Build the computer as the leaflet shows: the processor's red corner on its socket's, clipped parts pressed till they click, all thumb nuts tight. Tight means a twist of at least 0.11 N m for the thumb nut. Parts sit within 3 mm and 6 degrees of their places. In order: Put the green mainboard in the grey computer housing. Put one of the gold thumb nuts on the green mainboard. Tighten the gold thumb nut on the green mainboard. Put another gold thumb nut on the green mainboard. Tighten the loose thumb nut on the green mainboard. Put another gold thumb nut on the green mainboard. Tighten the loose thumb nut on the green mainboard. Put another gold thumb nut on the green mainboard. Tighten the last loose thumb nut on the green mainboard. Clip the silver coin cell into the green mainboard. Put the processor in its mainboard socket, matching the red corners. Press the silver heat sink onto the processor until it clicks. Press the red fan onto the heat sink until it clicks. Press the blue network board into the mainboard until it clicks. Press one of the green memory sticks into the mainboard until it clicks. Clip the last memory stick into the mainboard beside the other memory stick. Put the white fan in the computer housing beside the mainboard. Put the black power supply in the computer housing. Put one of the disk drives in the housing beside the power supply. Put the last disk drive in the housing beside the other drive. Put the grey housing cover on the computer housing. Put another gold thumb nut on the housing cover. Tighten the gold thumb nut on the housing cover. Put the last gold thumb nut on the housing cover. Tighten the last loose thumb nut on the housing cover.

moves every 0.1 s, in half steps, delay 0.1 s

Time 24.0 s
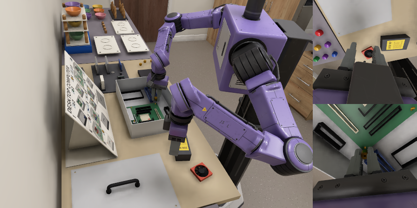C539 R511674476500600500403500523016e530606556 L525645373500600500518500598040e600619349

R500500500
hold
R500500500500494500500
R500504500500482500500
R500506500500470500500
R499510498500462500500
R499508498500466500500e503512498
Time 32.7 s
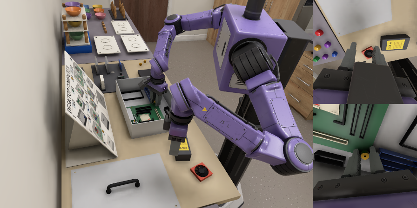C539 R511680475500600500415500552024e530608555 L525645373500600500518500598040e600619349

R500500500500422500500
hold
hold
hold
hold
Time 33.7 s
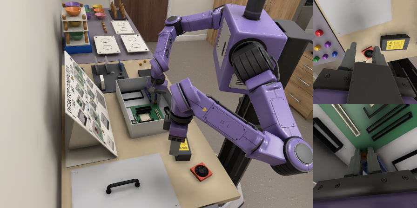C539 R511680475500600501401500510016e531609555 L525645373500600500518500598040e600619349

R501500502500570500500e500496503
R501500502500612500500
R501500502500636500500e497492500
R501500502500644500500
R501500502500646500500e496488501
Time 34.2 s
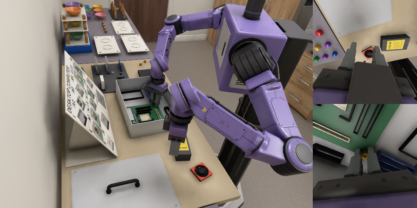C539 R511680475500600500430500572016e530608555 L525645373500600500518500598040e600619349

R501500502500648500500e494486499
R503500500500648500500e496490498
R502500499500648500500
R502500499500648500500e495486496
R502500499500648500500e495486496
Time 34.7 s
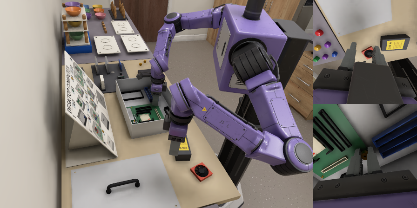C539 R511681475500600500527500596016e529604555 L525645373500600500518500598040e600619349

R502498499500648500500e495488496
R502498499500648500500
R502498499500648500500e494484495
R502498499500648500500
R502498499500648500500e495488494
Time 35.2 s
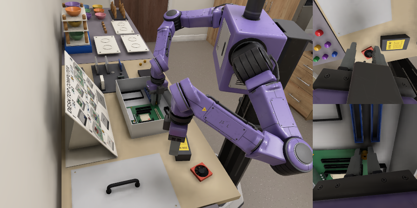C539 R511681476500600500597500525016e528601554 L525645373500600500518500598040e600619349

R500498497500648500500
R500498497500648500500e494484492
R500498497500648500500e494484492
R499498498500648500500
R499498498500648500500e494482492
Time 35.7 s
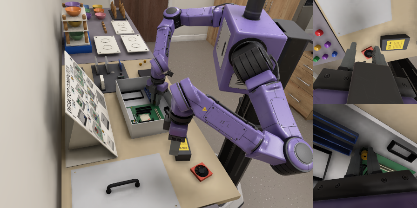C539 R511681476500600500571500429016e527598553 L525645373500600500518500598040e600619349

R499498498500648500500
R499498498500648500500e495482494
R499498498500648500500
R499498498500648500500e496482495
R499498498500648500500
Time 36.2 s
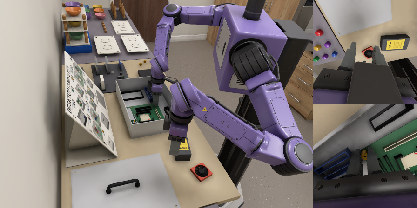C539 R511681475500600500475500403016e526593551 L525645373500600500518500598040e600619349

R500498500500624500500e496482491
R498498501500580500500
hold
hold
hold
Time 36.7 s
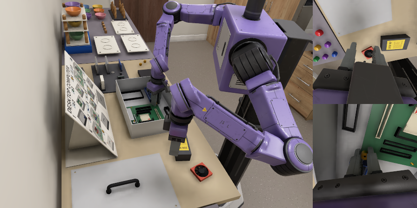C539 R511681475500600500427500431016e525591551 L525645373500600500518500598040e600619349

hold
R500498500500500500515
R500498500500500500508
R500500500500492500500
R500500500500452500500e502514503
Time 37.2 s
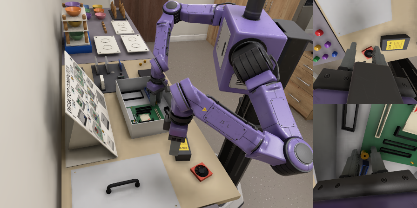C539 R511680475500600500427500431024e525591551 L525645373500600500518500598040e600619349

R500500500500408500500
R500500500500372500500e505526506
R501500502500358500500
R501500502500354500500e505522506
R501500502500352500500e505520506
